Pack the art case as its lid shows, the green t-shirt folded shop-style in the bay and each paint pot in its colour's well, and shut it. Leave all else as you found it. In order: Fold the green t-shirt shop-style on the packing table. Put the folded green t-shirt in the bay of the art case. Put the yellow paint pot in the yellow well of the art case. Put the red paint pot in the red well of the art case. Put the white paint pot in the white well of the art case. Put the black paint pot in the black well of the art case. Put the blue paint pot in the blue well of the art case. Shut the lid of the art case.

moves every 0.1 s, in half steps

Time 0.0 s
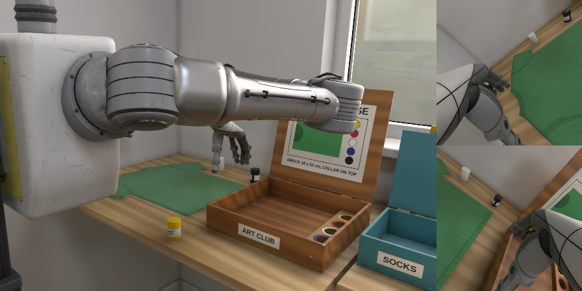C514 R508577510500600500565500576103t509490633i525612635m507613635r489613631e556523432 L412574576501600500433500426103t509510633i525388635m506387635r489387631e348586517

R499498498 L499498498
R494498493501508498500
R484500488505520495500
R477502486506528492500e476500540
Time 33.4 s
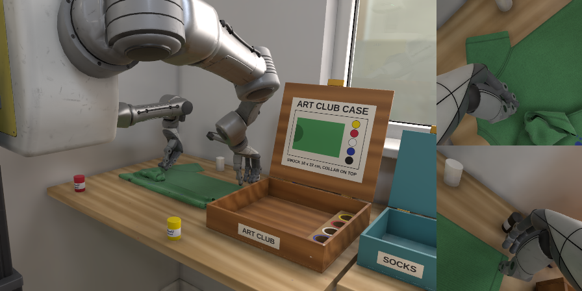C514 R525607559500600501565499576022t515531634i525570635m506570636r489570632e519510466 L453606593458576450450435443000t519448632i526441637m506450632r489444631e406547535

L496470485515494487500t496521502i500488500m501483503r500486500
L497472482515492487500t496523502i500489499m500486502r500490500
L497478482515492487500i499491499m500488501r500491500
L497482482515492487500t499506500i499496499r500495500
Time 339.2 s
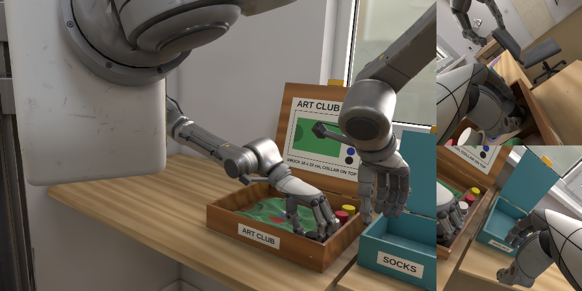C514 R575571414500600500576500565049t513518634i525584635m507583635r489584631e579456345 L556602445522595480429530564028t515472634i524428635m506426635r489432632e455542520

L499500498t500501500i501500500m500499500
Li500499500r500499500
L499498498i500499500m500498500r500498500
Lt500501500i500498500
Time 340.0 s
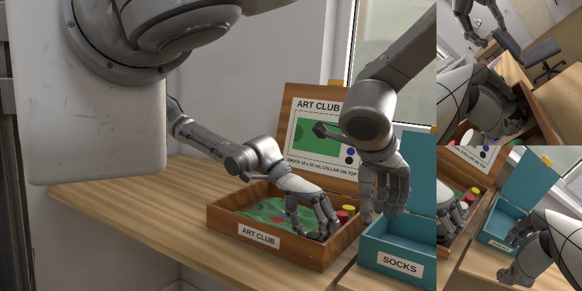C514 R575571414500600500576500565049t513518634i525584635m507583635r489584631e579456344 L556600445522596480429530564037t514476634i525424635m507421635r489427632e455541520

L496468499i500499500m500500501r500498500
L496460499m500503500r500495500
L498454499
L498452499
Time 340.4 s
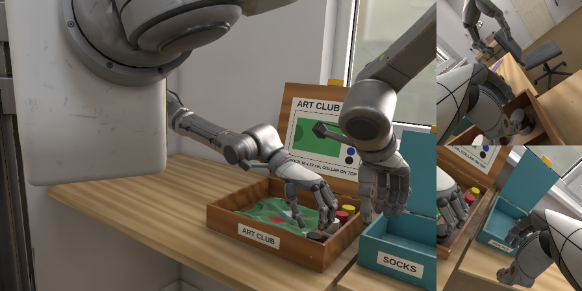C514 R575571414500600500576500565049t513518634i525584635m507583635r489584631e579456344 L555592445522596480429529564038t514477634i525423635m506422636r489423632e455537523

L498456499
L498474499
hold
L499498498
hold
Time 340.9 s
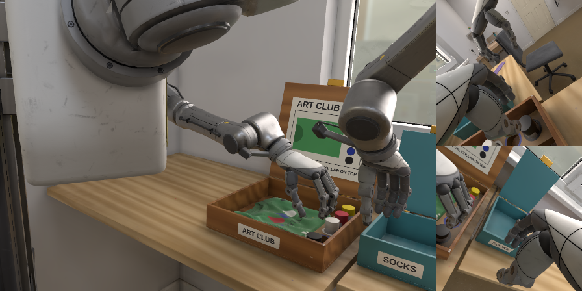C514 R575571414500600500576500565049t513518634i525584635m507583635r489584631e579456344 L555586445522596480429529564038t514477634i525423635m506422636r489422632e456534524

hold
hold
L480484524500496500500t500502500i500497500m500497500r500497500
L461470552500492500500t499506500i500493500m500494500r500494500
L454470567500492500500m500494500r500494499
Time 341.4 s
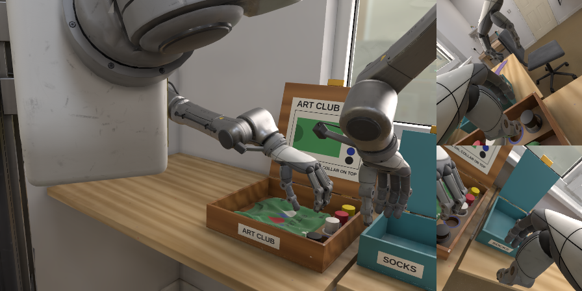C514 R576571414500600500576500565049t513518634i525584635m507583635r489584631e579456344 L551583451522596481427529562043t514479634i525420636m507419636r489419632e450530528

L457476568500492500500
L461486567500492500500r500498500
L461494567500492500500
L461496569500490500500
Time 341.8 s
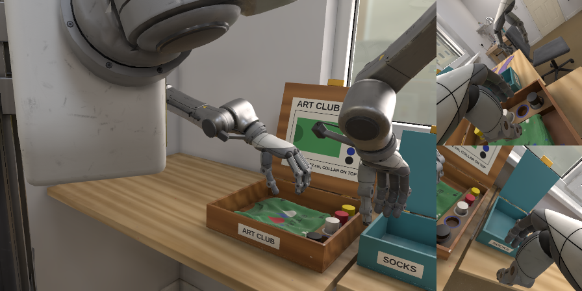C514 R575571414500600500576500565049t513518634i525584635m507583635r489584631e579456344 L542580467524595482423530557050t513483634i525416635m507416636r489415631e436518533

L463496568500490500500
L462498571501490502500
L461498575501490502500
L461498575500490500500
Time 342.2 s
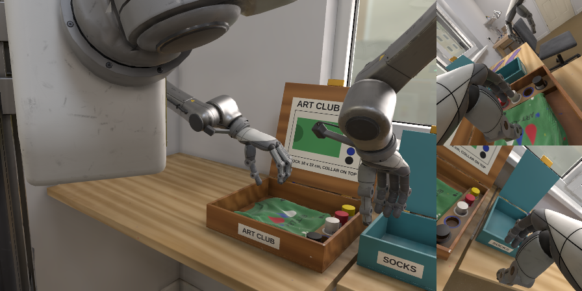C514 R575571414500600500576500565049t513518634i525584635m507583635r489584631e579456344 L534579483525596484419530551051t513483634i525416635m507416636r489415632e425506535

L463496575502490499500
L467494576502490501500
L471496576501492502500
L477496575500492500500
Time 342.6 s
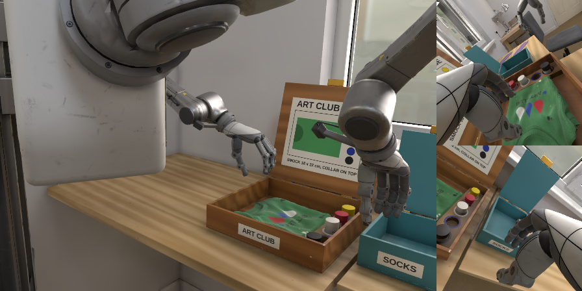C514 R575571414500600500576499565049t513518634i525584635m507583635r489584631e579456344 L527579500526596486416530545051t513483634i525416635m507416636r489415632e421490536

L480496576500490500500
L478498577501490502500
L476500579501492502500
L474506584501494502500
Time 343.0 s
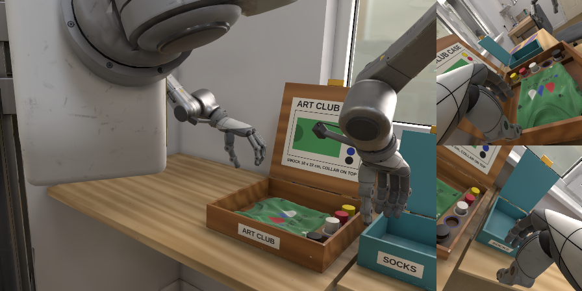C514 R575571414500600500576500565049t513518634i525584635m507583635r489584631e579456344 L523578518527595487413530539051t513483634i525416635m507416636r489415632e424478536

L475510588500494500500
L480512586498494501500
L488514584499494502500
L503512576501494502500
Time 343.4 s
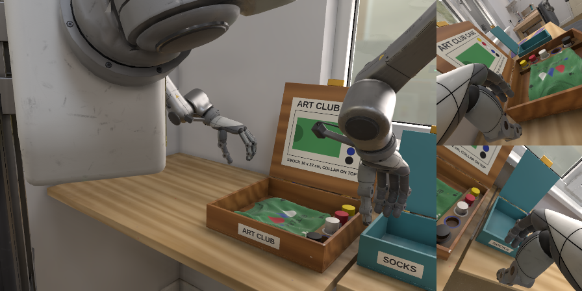C514 R575571414500600500576499565049t513518634i525584635m507583635r489584631e579456344 L519581538527596487411530535051t513483634i525416635m507416636r489415632e427477536

L515514569500494500500
L528516563
L541520559500500500500
L550526559498504501500e588552503
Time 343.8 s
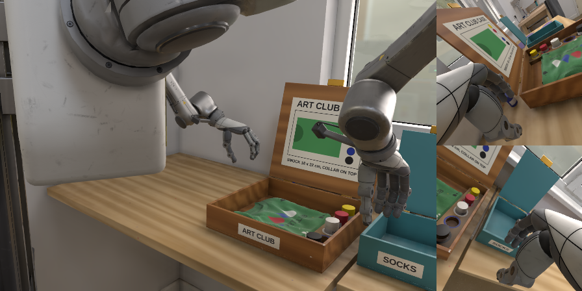C514 R575571414500600500576499565049t513518634i525584635m507583635r489584631e579456344 L525585553527595487411530533051t513483634i525416635m507416636r489415632e437484538

L553532558498506501500e596564496
L551532550501506502500e593572491
L548532537501508502500e586578482
L551524513500512500500
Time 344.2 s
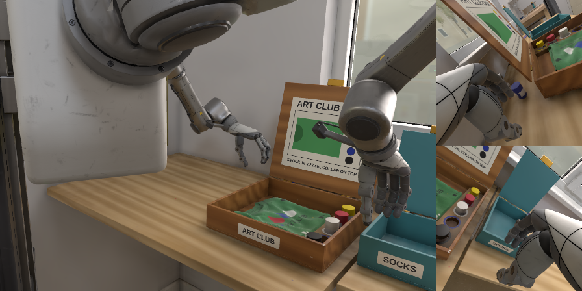C514 R575571414500600500576499565049t513518634i525584635m507583635r489584631e579456344 L536592564525595483412530538051t513483634i525416635m507416636r489415632e456498536

L554520491500512500500
L544514486502508499500
L530510488
L512502492
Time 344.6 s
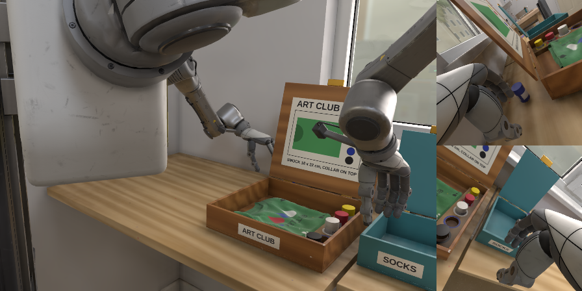C514 R575571414500600500576500565049t513518634i525584635m507583635r489584631e579456344 L546596563524595481415530544051t513483634i525416635m507416636r489415632e467509531

L501498496
hold
hold
L516498483500502500500
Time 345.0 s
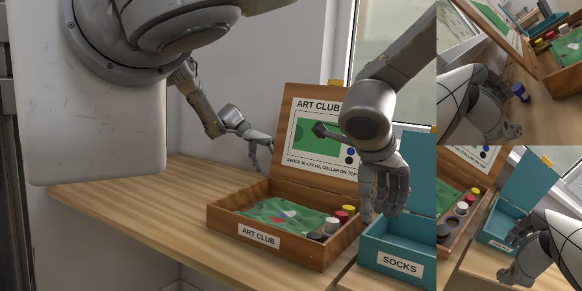C514 R575571414500600500576500565049t513518634i525584635m507583635r489584631e579456344 L546596563524595482415530544051t513483634i525416635m507416636r489415632e467509531

L535500469
L546502462
L545502460
L541500460
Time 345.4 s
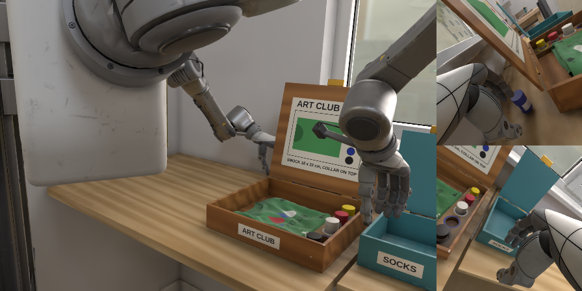C514 R575571414500600500576500565049t513518634i525584635m507583635r489584631e579456344 L555598556523595481415530544051t513483634i525416635m507416636r489415632e472509530

L537502461
L529502469
L522504475
L512510482
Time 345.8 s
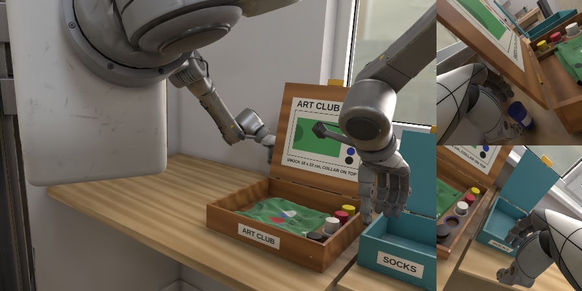C514 R575571414500600500576500565049t513518634i525584635m507583635r489584631e579456344 L562599550523595481415529544051t513483634i525416635m507416636r489415632e475510528

L505514488
L500516494
L496516493
L496510495
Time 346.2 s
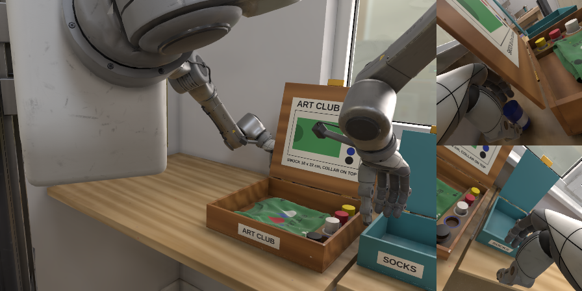C514 R575571414500600500576500565049t513518634i525584635m507583635r489584631e579456344 L563603549524595481415530544051t513483634i525416635m507416636r489415632e477514527

L499504496
L497502497
hold
hold
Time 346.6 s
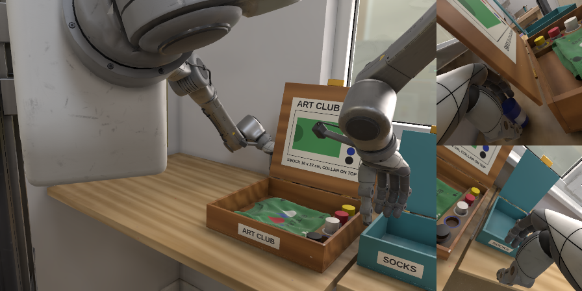C514 R575571414500600500576500565049t513518634i525584635m507583635r489584631e579456344 L563604549524595481415530544051t513483634i525416635m507416636r489415632e477515526

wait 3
L498494494
hold
L497496497
hold
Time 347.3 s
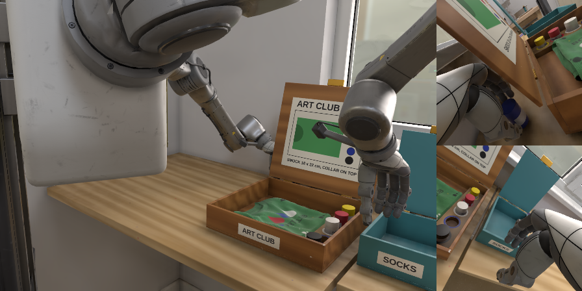C514 R575571414500600500576500565049t513518634i525584635m507583635r489584631e579456344 L563604549524595481415530544051t513483634i525416635m507416636r489415632e477515526

hold
L496496495t500497500i500502500m500502500r500502500
L496496493t501494500i500505500m500506500r500506500
Lt502491500i500509500m500509500r500509500
L496496495500502500500i500511500r500510500
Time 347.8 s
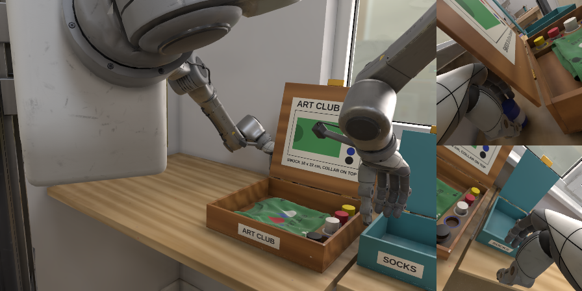C514 R575571414500600500576500565049t513518634i525584635m507583635r489584631e579456344 L563604548524595481415530544040t514478634i525421636m506421636r489420632e477514527

Li500505500m500506500r500506500
Lt501496500i500504500m500505500r500504500
Lt500498499m500501499r500504500
Lt501492498i499505499m500502499r500505500
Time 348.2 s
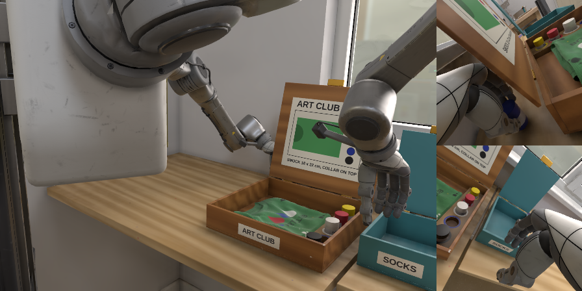C514 R575571414500600500576500565049t513518634i525584635m507583635r489584631e579456344 L563604548523595481416530545031t515474634i525427636m506425636r489427632e477514526

Lt501487497i499507498m500503498
Lt501489497i499506498
L499496496t500491498m500505499r500502500
Lt500491498
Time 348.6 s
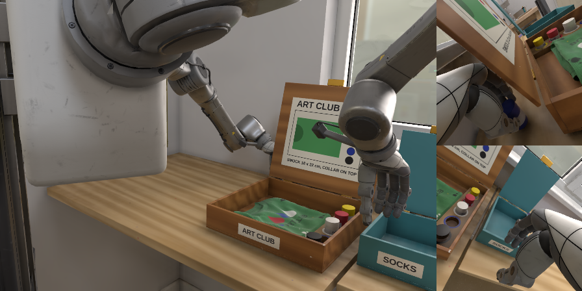C514 R575571414500600500576500565049t513518634i525584635m507583635r489584631e579456344 L563604548523595481416530545029t515472634i525429635m506425635r489431632e477515526

Lt500491498m500504499
L498492499t500491498
L496486501t500491498
L491480507t500490498
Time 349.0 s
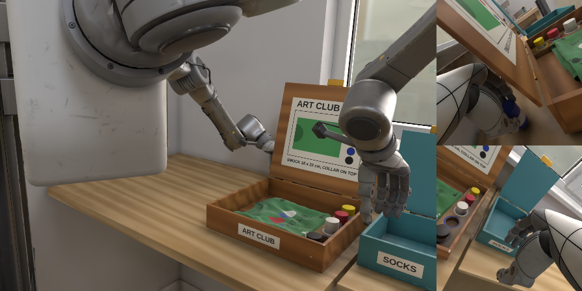C514 R575571414500600500576500565049t513518634i525584635m507583635r489584631e579456344 L563603549523595481416530545029t515473634i525429635m507426635r489433632e477514527

L483478513t500490498i500504499e501488502
L467480524t500490498e493492504
L455480533t500490498e485500504
L443480541t500491498e477504506
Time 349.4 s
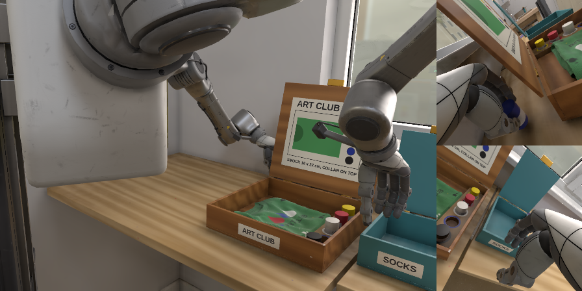C514 R575571414500600500576500565049t513518634i525584635m507583635r489584631e579456344 L557599555524595481416530545029t515472634i525429635m507426635r489433632e474510529

L437478542500498500500t500491498e473502508
L432474540500494500500t500491498
L432468531500490500500t500491498
L425462515500486500500t500491498
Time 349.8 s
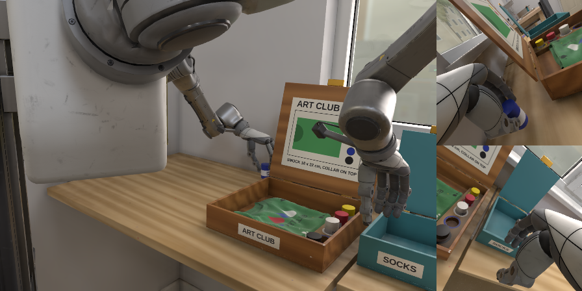C514 R575571414500600500576500565049t513518634i525584635m507583635r489584631e579456344 L543595564524595482414530541029t515472634i525429635m507426635r489433632e464505533

L420456495500486500500t500490498i499505499
L429454468500490500500t500488498i499506499m500504499
L444456447500492500500t500487497m500505499
L452462430498494501500t500486497i499507499
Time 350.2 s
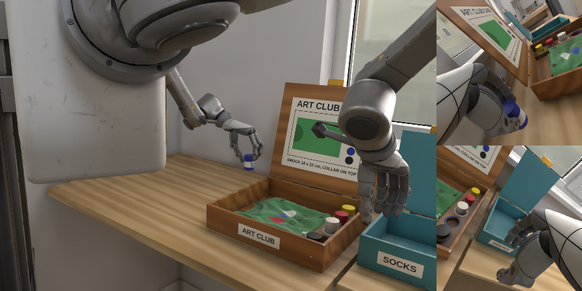C514 R575571414500600500576500565049t513518634i525584635m507583635r489584631e579456344 L528586559526595485411530534028t515472634i525429635m507426635r489433632e443487538

L453468422498496501500t500486496i499508498m500507498r500501500
L462476421498500501500t500486497e451460495
L474484420498504501500t500488497i499507498m500506498
L487490416500506500500t500488497i499506498
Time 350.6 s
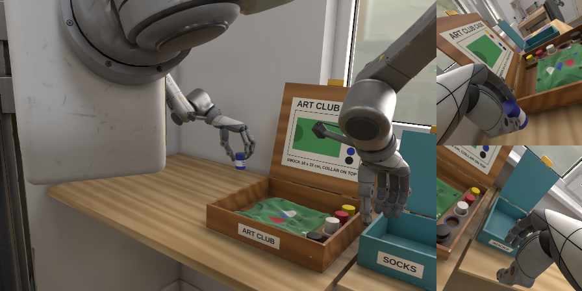C514 R575571414500600500576500565049t513518634i525584635m507583635r489584631e579456344 L520581542526595485410529533028t515472634i525430635m507426635r489433632e430478537

L496492412500508500500t500489498i499505499m500505499
L509492406498508501500t500490498
L521494403498508501500t500489498
L529496403500508500500t500490498
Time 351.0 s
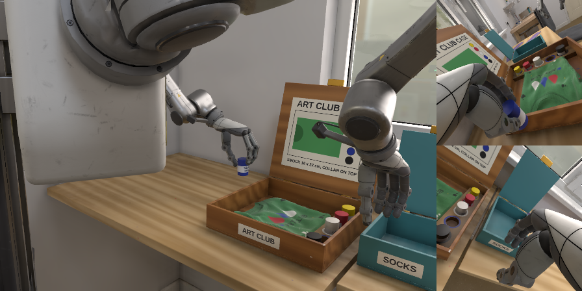C514 R575571414500600500576500565049t513518634i525584635m507583635r489584631e579456344 L522580523525596484412529537028t515473634i525429635m507426636r489434632e426477536

L534496405500508500500t499492498i500504499m500504499
L535496411499510498500t499493499i500503500m500503499
L537496417499510498500t499495499i500502500
L538496421500510500500t499495499
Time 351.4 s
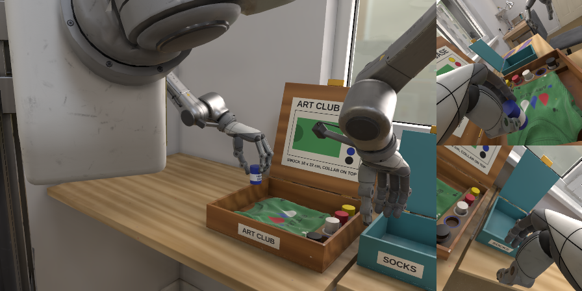C514 R575571414500600500576500565049t513518634i525584635m507583635r489584631e579456344 L530580504524595482415529543029t515473635i525429636m507426636r489434632e429485537

L540498420500512500500t499496499i500501499m500502499
L544500421500512500500t499496499
L549500424500510500500t499497499
L553502423499510498500t500494499
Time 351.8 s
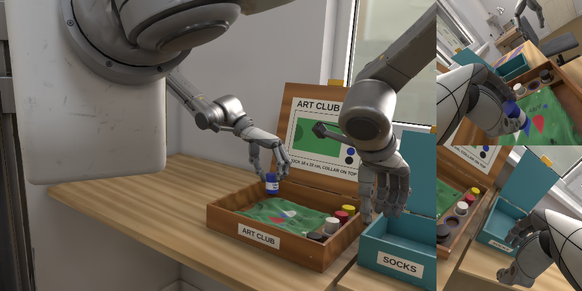C514 R575571414500600500576500565049t513518634i525584635m507583635r489584631e579456344 L540580487521596480418529550030t515474634i526429635m507426635r489434632e437495537

L555504422499512498500t500490498i499504499m500504499
L553504423500512500500t500485497i499506499m500505499
L552502425500510500500t500484496i499507498e567546488
L552504427499510498500t500486496m499506498
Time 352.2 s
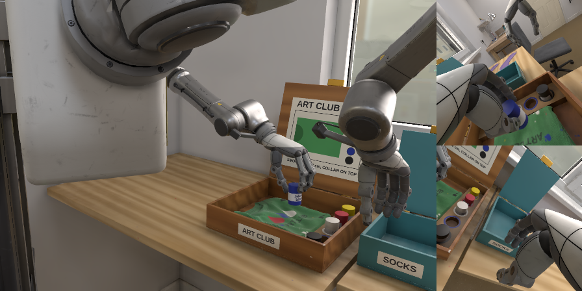C514 R575571414500600500576500565049t513518634i525584635m507583635r489584631e579456344 L552581471520596478423529557028t515472634i525429635m507426636r489434632e451505535

L551510430499510498500t500489497i499506498m499505498
L552520434499510498500t500491498i499505499
L547532439500508500500t500490498
L529536461t500487497i499506499m500505499
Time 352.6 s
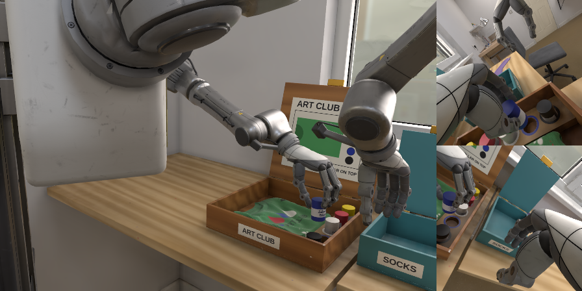C514 R575571414500600500576500565049t513518634i525584635m507583635r489584631e579456344 L563587457518595476428529562028t515473634i525430635m506426635r489434632e466514530

L510534483t500487497
L498530494t500487497
L498524499501500498500t499490498i499504499
L499518498t499493499i500503500m501504499
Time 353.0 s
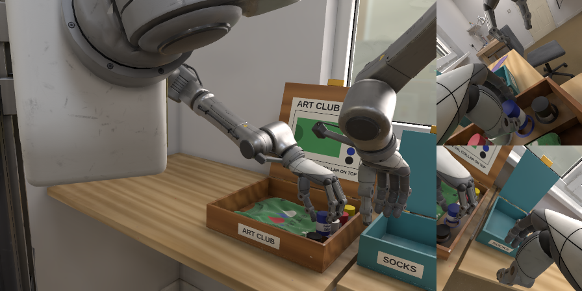C514 R575571414500600500576499565049t513518634i525584635m507583635r489584631e579456344 L564594455518595476428529563028t515472634i525430635m506426636r489434632e468520528

L499510498t499494499i500502499
L499504498t499494499m500503499
Lt499495499
Lt499495499i499501500
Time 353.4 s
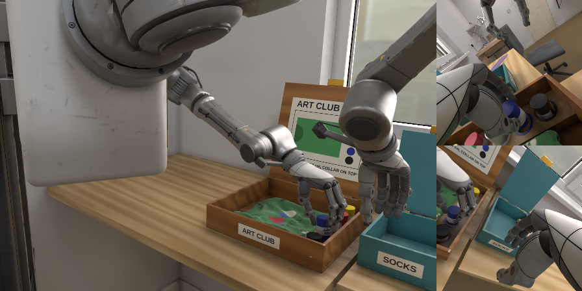C514 R575571414500600500576500565049t513518634i525584635m507583635r489584631e579456344 L565595455518595476428529563029t515473634i525430635m506426636r489434632e468521527

Lt499494499
Lt499494499
Lt499494499
L500498500t499495499
